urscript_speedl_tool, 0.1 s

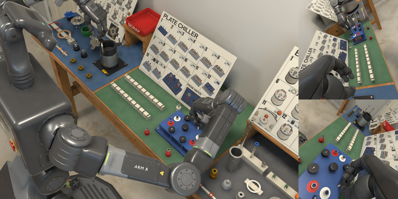R 191 997 778, 0 100 0, -65 0 76, 15, tips 15 31 124, 23 60 125, 6 62 125, -10 43 56, -22 42 51. L -217 839 1111, 0 100 0, -87 0 49, 14, tips 15 -32 124, 24 -61 126, 6 -61 125, -10 -40 66, -21 -39 59. Base. Camera 1103, 0 75 67, 100 0 0

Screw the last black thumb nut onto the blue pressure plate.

speedl(in_tool([0.002, 0.001, 0.006, 0.00, 0.00, 0.00]), a=5) # right
rq_move(255) # right
set_thumb([0.000, 0.000, 0.000]) # right
set_index([0.000, 0.000, 0.000]) # right
set_middle([0.000, 0.000, 0.000]) # right
set_ring([0.000, 0.000, 0.000]) # right
set_little([0.000, 0.000, 0.000]) # right
speedl(in_tool([0.000, 0.000, 0.000, 0.00, 0.00, 0.00]), a=5) # left
rq_move(218) # left
set_thumb([0.000, 0.000, 0.000]) # left
set_index([0.000, 0.000, 0.000]) # left
set_middle([0.000, 0.000, 0.000]) # left
set_ring([0.000, 0.000, 0.000]) # left
set_little([0.000, 0.000, 0.000]) # left
set_base([0.000, 0.000, 0.00])
